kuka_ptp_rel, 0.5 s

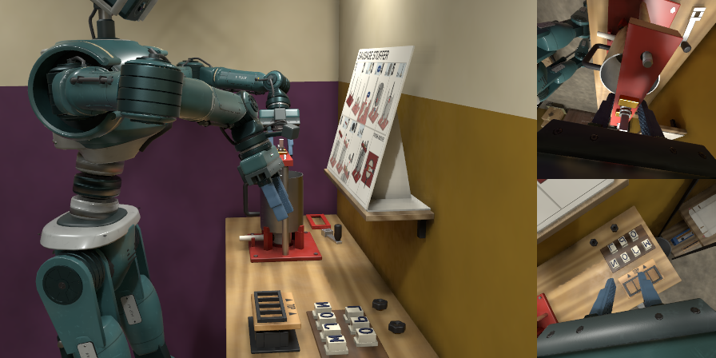R joints 94 52 -104 129 -119 80 91, 426 -188 1041, 41 -6 -91, -15 -99 0, 40. L joints 114 86 -118 113 -66 69 -59, 383 322 1072, 9 -48 -88, 99 17 1, 40. Torso joints 496. Base. Camera 504 -1284 1326, -10 98 -20, 100 9 -1

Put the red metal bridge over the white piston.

L: PTP_REL {A1 -0.56, A2 -0.15, A3 0.02, A4 -0.15, A5 -0.32, A6 -0.50, A7 -0.73}
L: GRIP(29.8)
